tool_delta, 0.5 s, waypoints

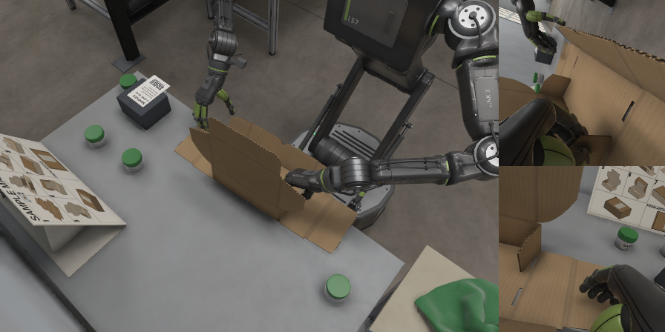R -114 970 771, 25 93 -29, -77 1 -64, 79, tips 15 -1 125, 21 94 125, 4 94 125, -13 95 122, -27 93 108. L 89 975 492, -37 87 -33, 69 2 -73, 0, tips 17 -46 120, 22 -58 125, 3 -56 124, -12 -53 121, -27 -55 109. Base. Camera 1801, -2 85 53, 100 2 0

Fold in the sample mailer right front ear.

R543527529500501501501t500500500i500501500m500500500r500500500l499502499 L510503513498503501500t503472483i498522491m501509496r500503499l499499500 B500500500
